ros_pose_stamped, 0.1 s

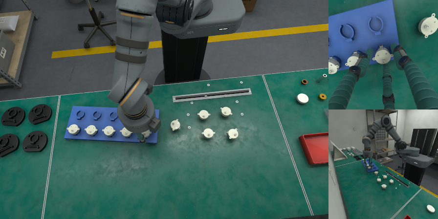R 521 -237 848, 0 0 -100, -34 94 0, 48. Base. Camera 754 -163 1528, -42 0 -91, 10 99 -4
pose: {position: {x: 0.5206, y: -0.2369, z: 0.8475}, orientation: {x: 0.174, y: -0.985, z: 0.000, w: 0.001}}
gripper: {position: 0.0483}
base: {forward: 0.0000, left: 0.0000, turn_left: 0.000}

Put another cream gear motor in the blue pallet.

pose: {position: {x: 0.5210, y: -0.2367, z: 0.8647}, orientation: {x: 0.176, y: -0.984, z: 0.001, w: 0.001}}
